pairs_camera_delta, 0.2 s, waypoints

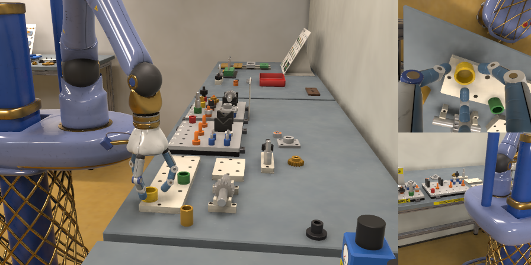R -115 127 986, 0 95 30, 30 -28 91, 52, tips 0 -34 146, 29 17 146, -29 17 146. Base. Camera 446, -1 -95 -30

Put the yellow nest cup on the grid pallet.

position x=+0 y=+5 z=+2 grip=+1 thumb thumb_x=+0 thumb_y=+0 thumb_z=+0 index index_x=+0 index_y=+0 index_z=+0 middle middle_x=+0 middle_y=+0 middle_z=+0 | base forward=+0 left=+0 turn_left=+0.0
